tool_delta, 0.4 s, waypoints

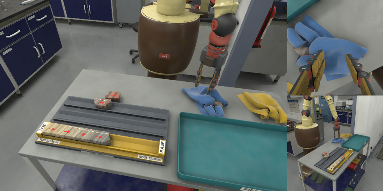R 289 498 629, 0 100 0, -78 0 63, 50. Base. Camera 583, 2 67 74, 100 -3 0

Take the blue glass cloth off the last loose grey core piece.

R500512545499500483501 B500500500
